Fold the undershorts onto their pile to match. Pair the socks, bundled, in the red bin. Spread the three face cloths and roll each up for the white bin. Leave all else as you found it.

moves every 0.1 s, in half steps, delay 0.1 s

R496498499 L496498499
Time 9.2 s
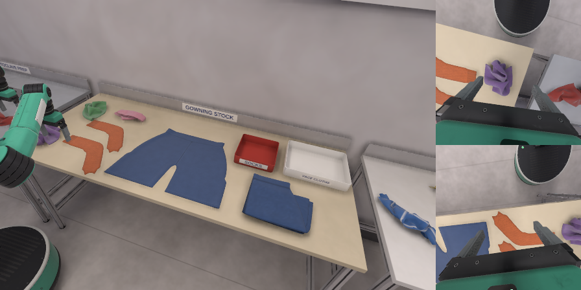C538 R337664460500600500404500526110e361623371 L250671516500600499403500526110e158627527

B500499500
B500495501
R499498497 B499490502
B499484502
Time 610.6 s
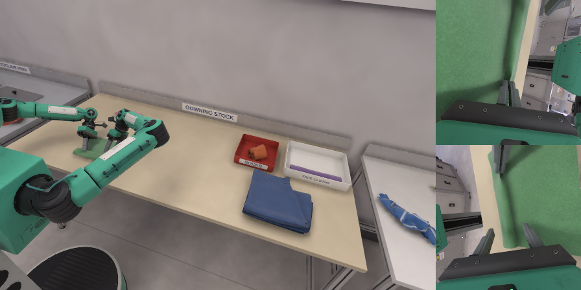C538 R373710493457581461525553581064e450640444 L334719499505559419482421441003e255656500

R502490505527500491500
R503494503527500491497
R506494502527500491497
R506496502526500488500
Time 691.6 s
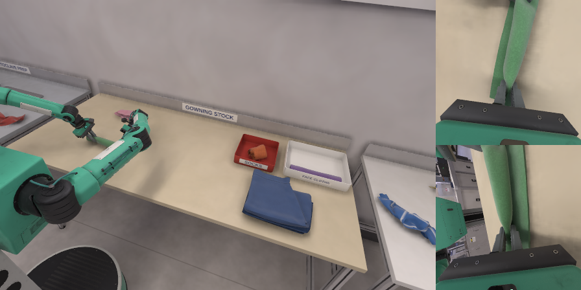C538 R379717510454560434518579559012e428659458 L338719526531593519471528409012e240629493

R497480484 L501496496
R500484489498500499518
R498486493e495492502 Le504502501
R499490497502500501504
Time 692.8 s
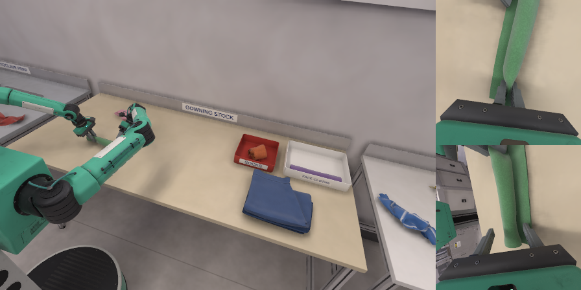C538 R380712513458573446522566572064e432650456 L338719526528595510470519407011e241630493

R500488504522500493500 L501498498469500510500e533520514
R503488503521500495500 L500496500469500510500
R503488503521500495500 L501496498469500510500
R503490503522500493500 L501496498469500510500
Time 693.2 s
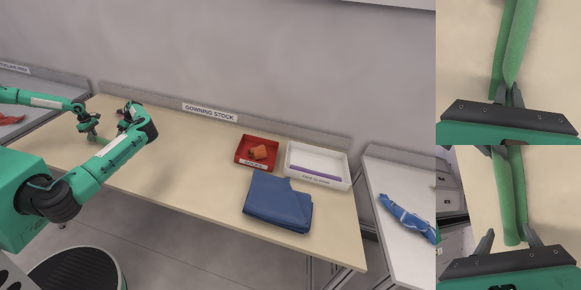C538 R380710515462583459525552581064e437643453 L339719526521597489470495405011e247634496

R501492503522500491500 L501496498473500509500
R501492503524502492500 L501496498476500508500
R501492503526502493500e517470483 L501498498478500507500
R501494503528500493497 L501498498478500507500
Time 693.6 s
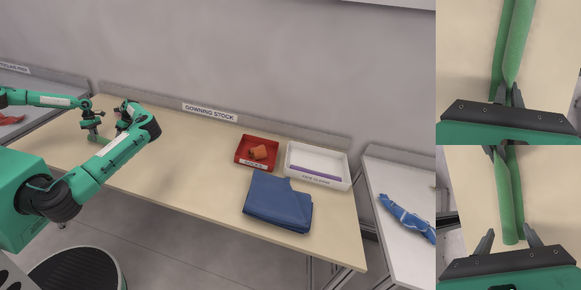C538 R381709516467590473528536589064e442638449 L339719526515594469471475408011e253638498

R501494503529500491500 L499496497478500507500
R501494503527500491500 L499496497480500508500
R502494501526500493500 L499496497480500508500
R500494500526500493500 L499496497478500507500
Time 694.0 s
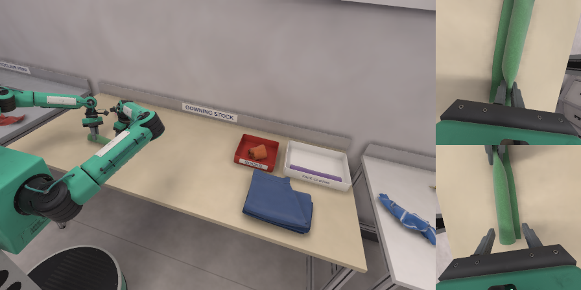C538 R381708517473596495529513595061e447630444 L339718526510588454473458414011e261643500

R500496500526500493500 L501496498478500507500
R500496500526500493500 L501498498478500507500
R499498497522500493500 L499496497476502508500
R498498493515500495500 L499498497473502509500
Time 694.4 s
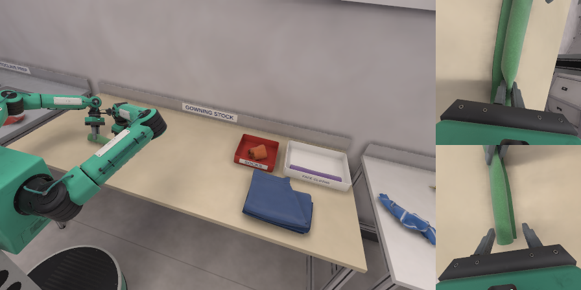C538 R381708517478597511530496595061e449626441 L339718527507582442475446420011e266647500

R497502490510500495500e498484495 L499500497471500509500
R498504489510500497503 L498500499471500509500
R497504486510500497500 L498500499471500510500e572542490
R497504484510500497500 L499502497473500509500
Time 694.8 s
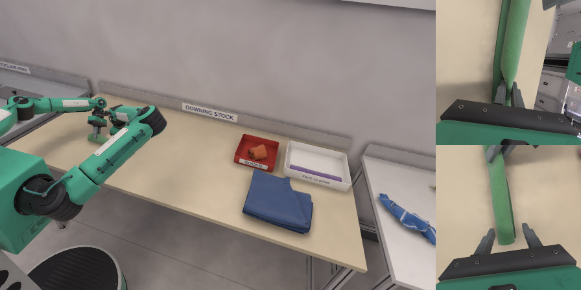C538 R381708516481596520529486595064e449622439 L339718527502569427478430433011e276654500

R498502489507500498500 L501500496483500506500e555526489
hold
hold
hold
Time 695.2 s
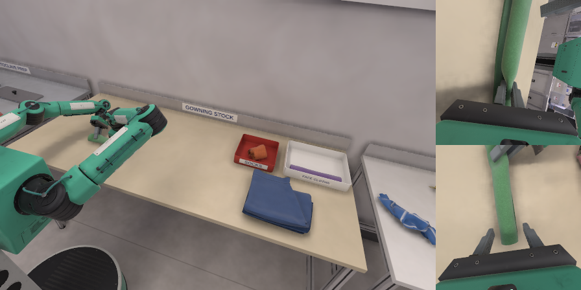C538 R380709514482595525529481594064e449620438 L339718527499559419482421442011e285658499

hold
hold
R499512502503500499500
R500526506505500498500
R500536504505500498500
